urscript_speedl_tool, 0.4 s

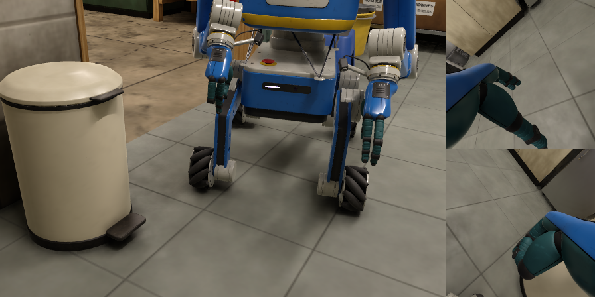R 2 354 942, 0 100 0, -23 0 -97, 0, tips 25 48 83, 17 53 126, 6 44 78. L 319 385 816, 0 100 0, 23 0 97, 96, tips 15 12 123, 21 -106 124, 4 -106 125. Base. Camera 639, 1 44 90, 100 -3 0

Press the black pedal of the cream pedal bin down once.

speedl(in_tool([-0.028, 0.044, 0.017, -0.03, -0.03, 0.07]), a=5) # right
rq_move(255) # right
set_thumb([-0.004, -0.004, -0.004]) # right
set_index([0.003, -0.009, -0.002]) # right
set_middle([0.000, 0.001, -0.010]) # right
speedl(in_tool([0.000, 0.000, 0.000, 0.00, 0.00, 0.00]), a=5) # left
rq_move(0) # left
set_thumb([0.000, 0.000, 0.000]) # left
set_index([0.000, 0.000, 0.000]) # left
set_middle([0.000, 0.000, 0.000]) # left
set_base([0.000, 0.000, 0.000])
